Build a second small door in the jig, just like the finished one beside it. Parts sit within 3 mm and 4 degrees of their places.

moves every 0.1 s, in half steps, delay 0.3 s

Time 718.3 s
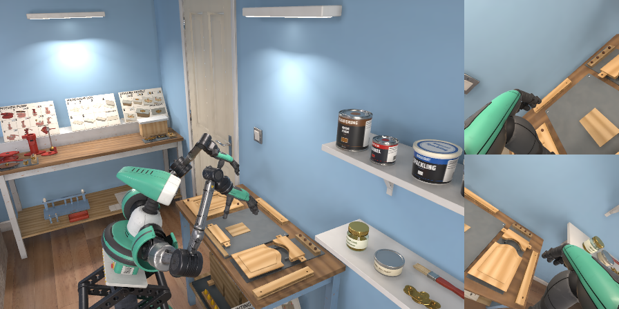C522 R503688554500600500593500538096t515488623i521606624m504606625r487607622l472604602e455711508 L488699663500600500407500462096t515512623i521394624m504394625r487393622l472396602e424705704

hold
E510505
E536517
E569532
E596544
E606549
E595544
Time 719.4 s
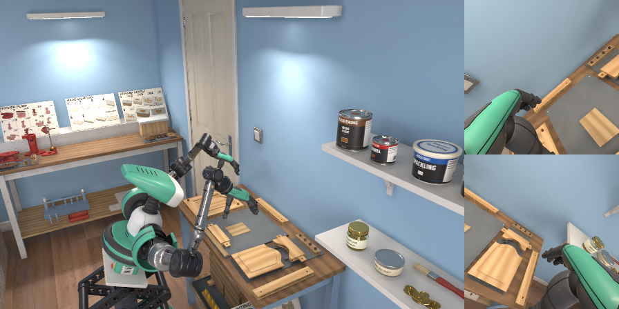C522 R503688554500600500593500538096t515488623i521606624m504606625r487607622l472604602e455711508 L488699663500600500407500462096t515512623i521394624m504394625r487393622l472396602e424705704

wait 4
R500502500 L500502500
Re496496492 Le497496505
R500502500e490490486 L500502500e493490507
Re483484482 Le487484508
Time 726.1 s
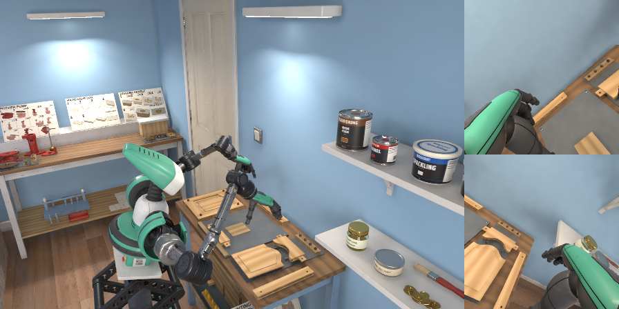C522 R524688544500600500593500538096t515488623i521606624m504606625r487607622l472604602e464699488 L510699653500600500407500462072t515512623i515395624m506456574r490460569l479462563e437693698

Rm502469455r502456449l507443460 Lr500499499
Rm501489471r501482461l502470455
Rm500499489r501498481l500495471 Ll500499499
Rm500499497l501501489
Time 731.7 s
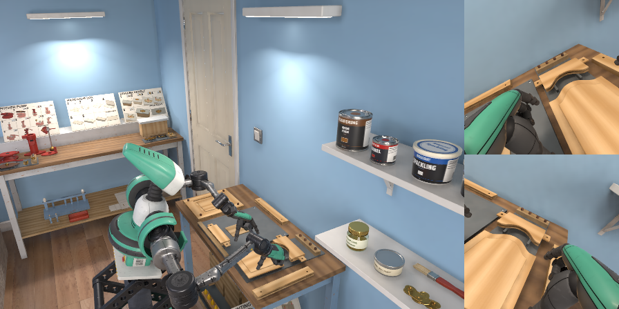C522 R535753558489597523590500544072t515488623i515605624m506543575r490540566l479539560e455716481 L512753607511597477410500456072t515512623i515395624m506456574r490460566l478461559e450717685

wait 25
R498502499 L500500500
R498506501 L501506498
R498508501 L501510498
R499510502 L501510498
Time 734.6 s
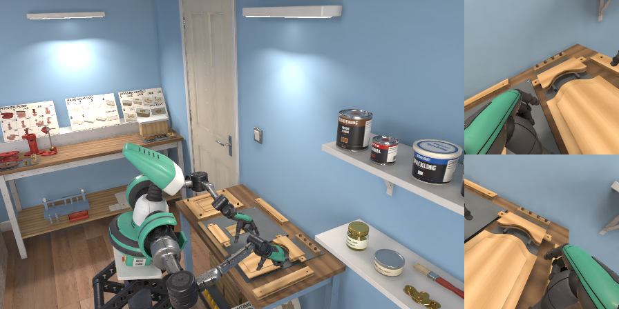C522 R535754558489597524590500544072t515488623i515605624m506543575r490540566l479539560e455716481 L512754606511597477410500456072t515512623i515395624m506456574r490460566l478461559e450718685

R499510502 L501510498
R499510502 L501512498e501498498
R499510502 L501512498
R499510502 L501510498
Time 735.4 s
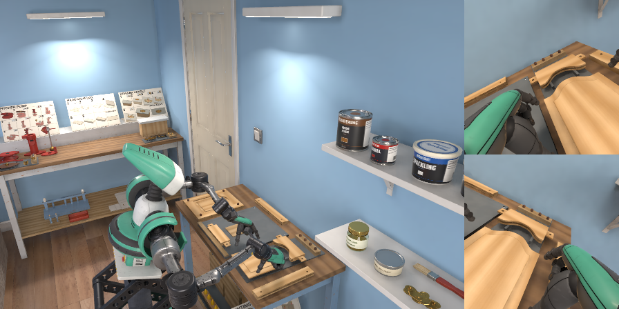C522 R535758559489597524590500544072t515488623i515605624m506543575r490540566l479539560e455716481 L512758605511597477410500456072t515512623i515395624m506456574r490460566l478461559e450719684

R500510500 L501510498
R498512501 L501512498
R498510501 L501512498
R499510502 L501510498
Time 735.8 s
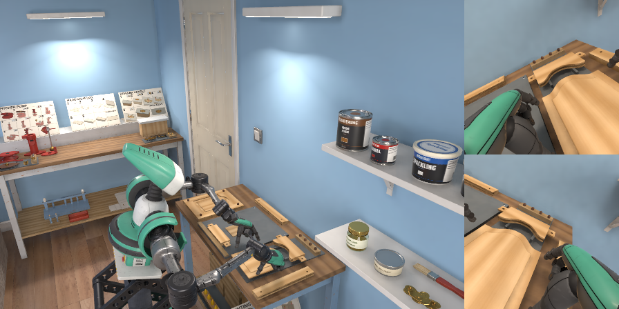C522 R535760559489597524590500544072t515488623i515605624m506543575r490540566l479539560e455716481 L512760605511597477410500456072t515512623i515395624m506456574r490460566l478461559e450720684

R500510500 L499510498
R500510500 L499512498
R498510501 L501512498
R499510502 L501510498
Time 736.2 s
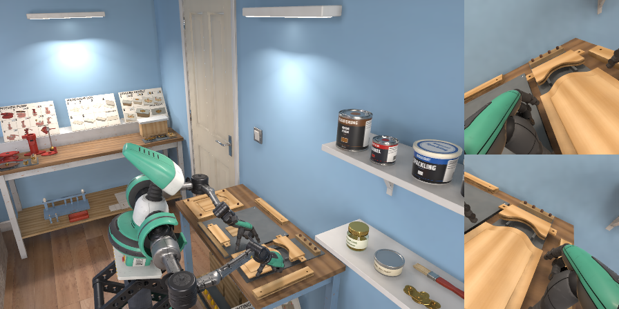C522 R535763560489597524590500544072t515488623i515605624m506543575r490540566l479539560e455716481 L512763605511597477410500456072t515512623i515395624m506456574r490460566l478461559e450721684

R499510502 L501510498
hold
hold
hold
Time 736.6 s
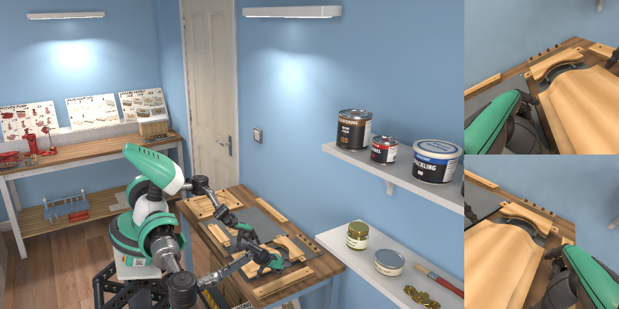C522 R534765560489597524590500544072t515488623i515605624m506543575r490540566l479539560e455716481 L513765604511597477410500456072t515512623i515395624m506456574r490460566l478461559e450723683

hold
hold
R500500500
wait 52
R498500499
R498502501 L501500498
R497504503 L501500496
R498502506 L501500496
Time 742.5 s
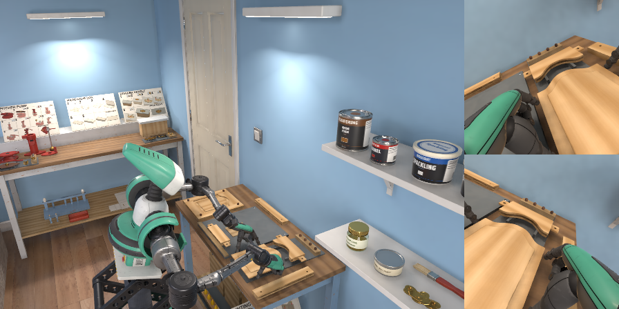C522 R534766560489597524590500544072t515488623i515605624m506543575r490540566l479539560e455716481 L513766604511597477410500456072t515512623i515395624m506456574r490460566l478461559e450723683

R499502504 L501500496
R497500503 L502500494
hold
L501498496t502500500i501500500
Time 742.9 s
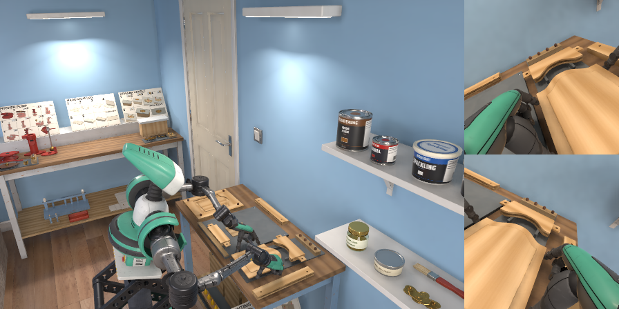C522 R534767561489597523590500544072t515488623i515605624m506543575r490540566l479539560e455716481 L513766603511597477410500456072t514512623i515395624m506456574r490460566l478461559e450723683

R499500504i501500500 Lt503500500
Rt502500500 L501500496i502500500
Lt504500500
hold
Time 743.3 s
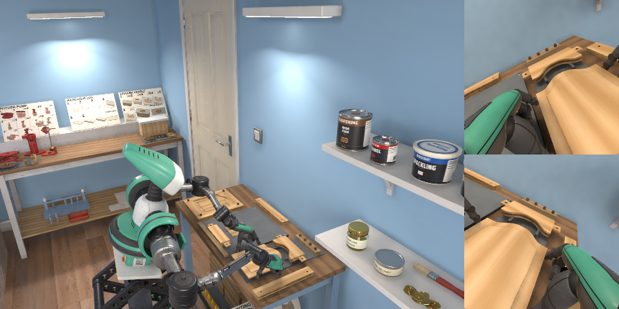C522 R534767561489597523590500544072t514488623i514606624m506543575r490540566l479539560e455716481 L513766603511597477410500456072t513512623i514395623m506456574r490460566l478461559e451723682

Rt503500500i502500500 Lt505499501
R497498503t504500500
L501498496t505499501i503500500
Rt505501501i503500500 Li503501500
Lt506499501i503502501
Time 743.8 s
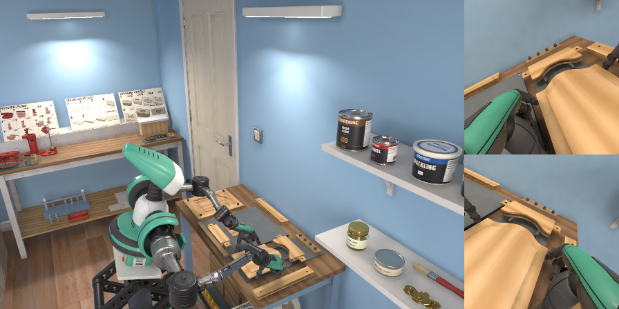C522 R534767561489597523590500544072t513487623i514605623m506543575r490540566l479539560e455716481 L513766603511597477410500456072t513513622i514395623m506456574r490460566l478461559e451723682

Ri503498501 Li503504502
Ri503496501 Li503505502
Rt506501500i503495502 Lt507498500i503507502
Ri503494502 Lt507498501i503507502
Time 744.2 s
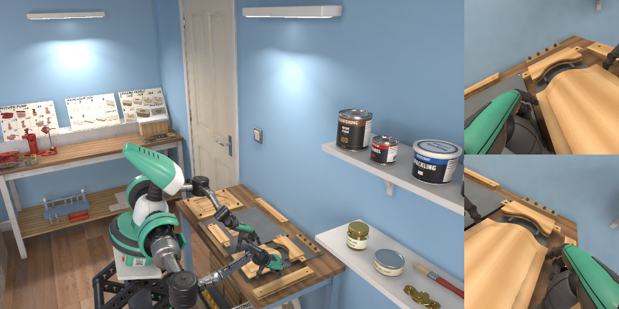C522 R534767561489597523590500544072t513488623i514605623m506543575r490540566l479539560e455716481 L513766603511597477410500456072t513513623i515395623m506456574r490460566l478461559e451723682

Ri503493503 Li503507502
Rt508501501i504491503 Lt507497501i503507502
Rt508502501i503491503 Li503508502
R496498505t507503501i504492502 L499496496t507496501
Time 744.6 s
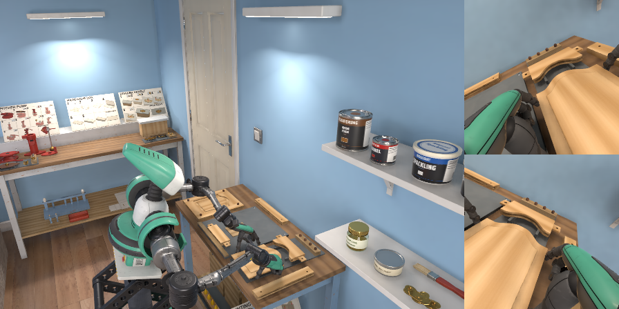C522 R534767561489597523590500544071t514487622i515603624m506543575r490540566l479539560e455716481 L513766603511597477410500456071t514514622i515398624m506456574r490460566l478461559e451723682

R496494505i504493502 L499494496i503507502
R496490505t507504501 L500490494t508495502i503507502
R496486505t507504501 L500484494
R496484505 L499482496t507495501i502504501
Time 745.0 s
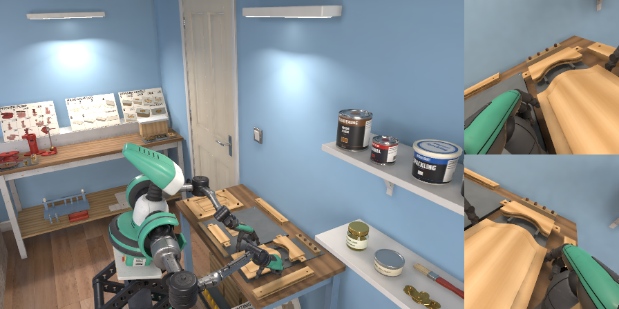C522 R534767561489597523590499544070t515486622i515598626m506543575r490540566l479539560e455716481 L513766603511597477410500456070t514514622i516402625m506456574r490460566l478461559e451723682

R496482505t507504501 L499482496
R496484505i502499500 L499484496
R497484503i502501500 L499486496t496502500i503501500
R497484503500498500500t496499500i502503499 L499486496t494504500i503500500
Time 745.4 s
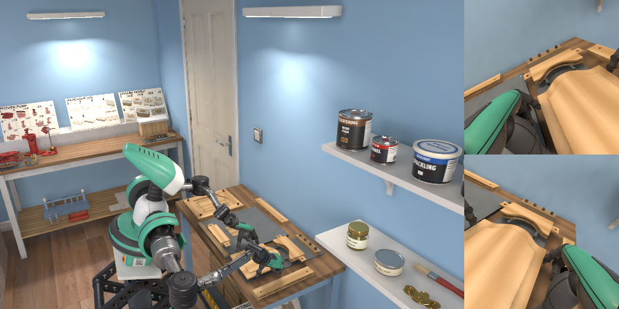C522 R534765561489597523590500544065t517488623i516594627m506543575r490540566l479539560e455716481 L513764603511597477411500455065t519511623i515406627m506456574r490460566l478461559e451722682

R499486504t494497500 L502486494i503499500
R498488506t494497500i502503500 L501488496t497501500
R496490505i502502500 L499490496
Li503499501
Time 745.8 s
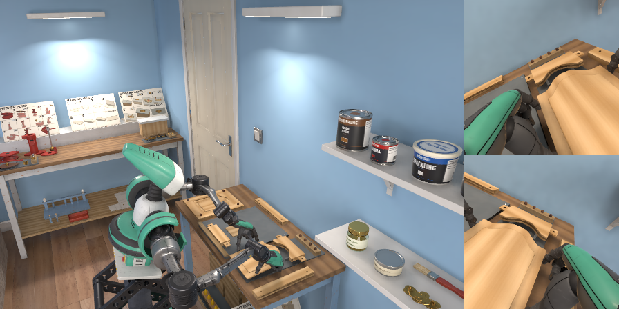C522 R534762561489597523590500544063t521491623i516594627m506543575r490540566l479539560e455716481 L513761603511597477411500455064t518511623i515407626m506456574r490460566l478461559e451721682

hold
L501498496i504499500
Li504499500
Li504497499
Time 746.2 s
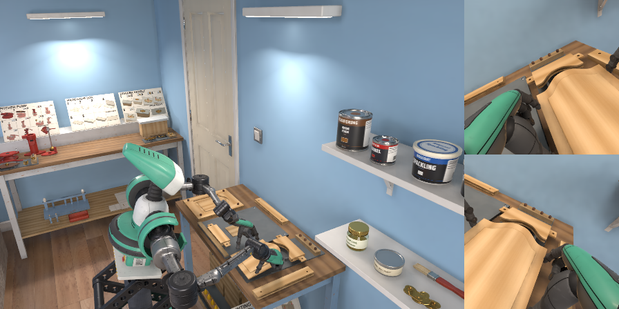C522 R534760561489597523590500544067t515488623i515597626m506543575r490540566l479539560e455716481 L513760603511597477411500455066t515512623i515405626m506456574r490460566l478461559e451721681

Ri504499501 Li504493498
Li504491497
Li504489497
Li504489496
Li504489496
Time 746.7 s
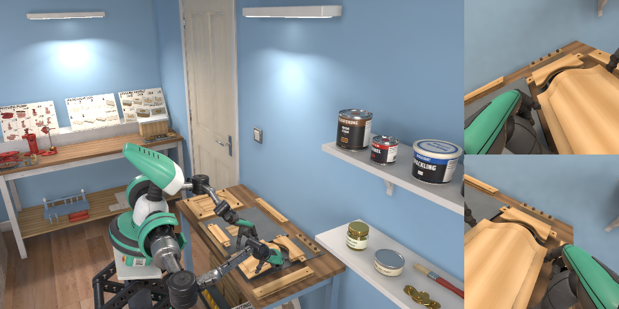C522 R534760561489597523590500543068t515488623i515598626m506543575r490540566l479539560e455716481 L513760603511597477411500455066t515512623i516405627m506456574r490460566l478461559e451721681

R496500505i504500500 L499500496i504491497
R497504503 L499504496i504492497
R497508503i504501500 L499508496
R496510505 L499510496
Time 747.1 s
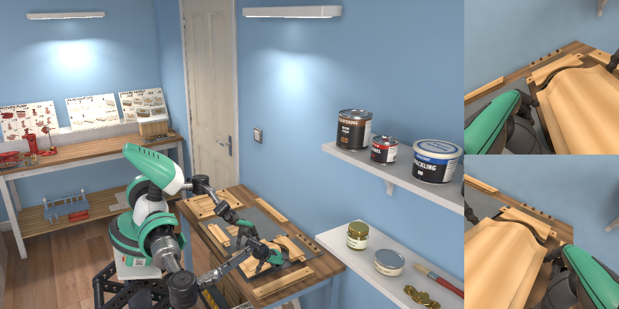C522 R534760561489597523590500543067t515488623i515597626m506543575r490540566l479539560e455716481 L513760603511597477411500455070t515512623i516397625m506456574r490460566l478461559e451721681

R496512505 L499510496
R497512503 L499510496
R497512503 L499510496
R497510503i503498500 L499510496i504497499
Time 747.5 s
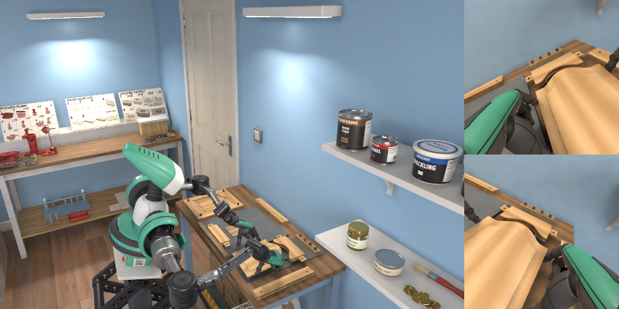C522 R534762561489597523590500543068t515488623i516598626m506543575r490540566l479539560e455716481 L513761603511597477411499455072t515512623i515393623m506456574r490460566l478461559e451722681

R496510505 L501510496
R496510505 L501510498
R496508505i503498501 L499508498i503498499
R497506503i503497502 L499508496
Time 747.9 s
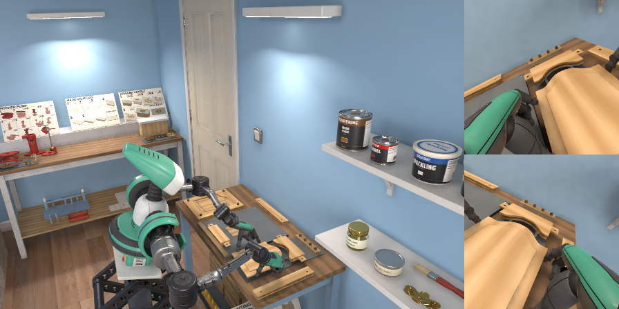C522 R534764561489597523590500543068t515488623i516599626m506543575r490540566l479539560e455716481 L513764603511597477411499455072t515512623i515393623m506456574r490460566l478461559e451723681

Ri501496502
Li500498499
Ri500498500 Li499498499
Ri499500499
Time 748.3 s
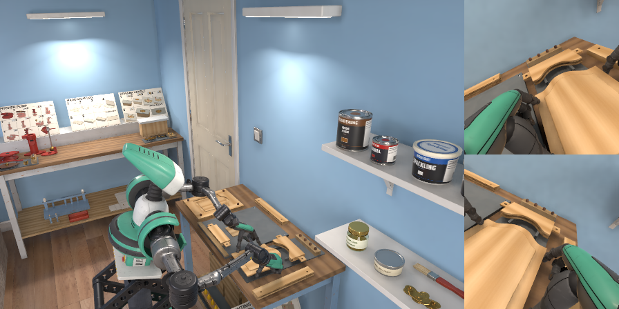C522 R534766561489597524590500544068t515488623i517597626m506543575r490540566l479539560e455716481 L513765603511597477411500455073t515513623i518394624m506456574r490460566l478461559e451724681

Ri499502499 Li498498499
hold
Ri499506499 L498502499t500498500i498498499
Ri499509498 L498498499
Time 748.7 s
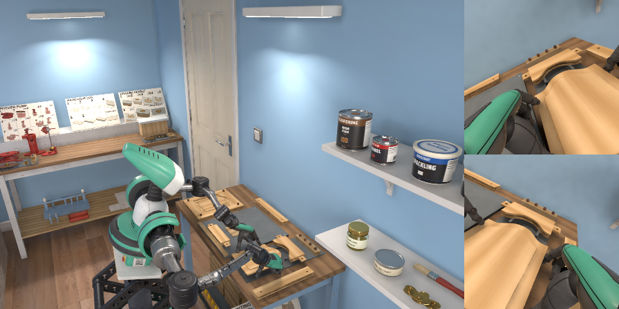C522 R534766561489597523590500544066t515488623i517594627m506543575r490540566l479539560e455716481 L514765602511597477410500456073t515513623i517394624m506456574r490460566l478461559e451724681

R503500497i499508498 L498494501
R504500495 L496494505i499500500
R504498495i500502499 L496494507
R504498493 L495496511
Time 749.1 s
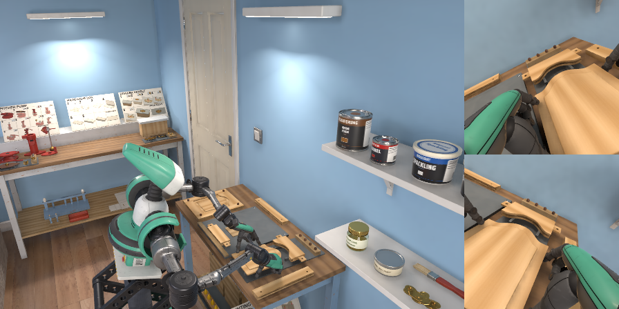C522 R534766561489597523590500545069t515488623i516601625m506543575r490540566l479539560e455716481 L513765602511597477410500456072t515512623i516393623m506456574r490460566l478461559e451724681

R504498493 L492498512
R504500495 L492500514t500501500i501501500
R502500494 L492498512
R501500496 L495498511
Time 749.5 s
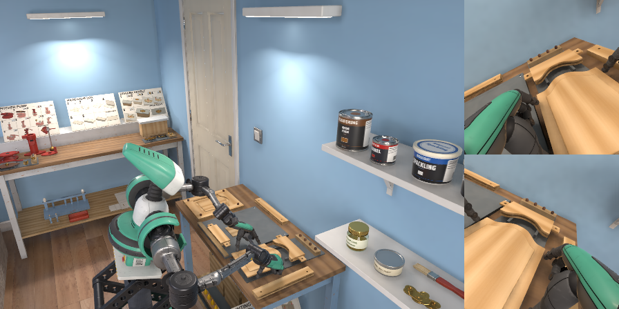C522 R534766560489597523590500544072t515488623i515605624m506543575r490540566l479539560e455716481 L513764604511597477410500456071t515511623i515393623m506456574r490460566l478461559e450723683

L496500507
hold
R500498500
hold
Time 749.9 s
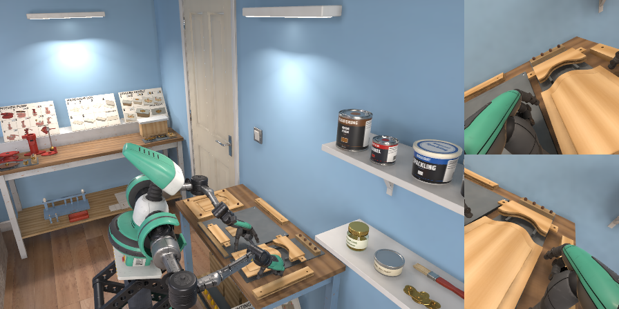C522 R535766559489597523590500544072t515488623i515606623m506543575r490540566l479539560e455716481 L511764606511597477410500456072t515512623i516395623m506456574r490460566l478461559e449724685

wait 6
R498500499502500501500 L498500499499500498500
R498502499 L498502499497500497500
R498502499503500503500 L498504499497500497500
R498502499 L498506499494500498500
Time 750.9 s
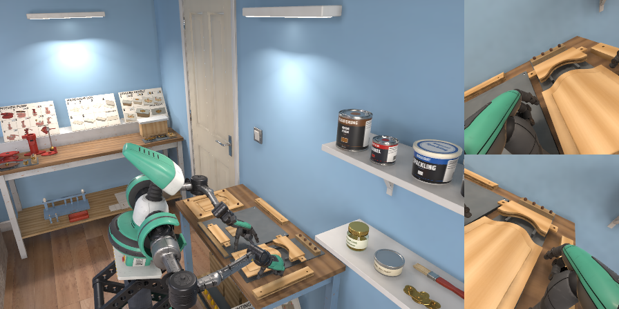C522 R535766559489597524590500545072t515488623i515606623m506543575r490540566l479539560e455716481 L511764607511597477410500456072t515512623i516395623m506456574r490460566l478461559e449724686

R499502498504500501500 L498506499494500498500
R499502498504502501500 L498504499495502496500
R496502499503502503500 L496504499495502496500
R496502499503500503500 L496506499495500496500
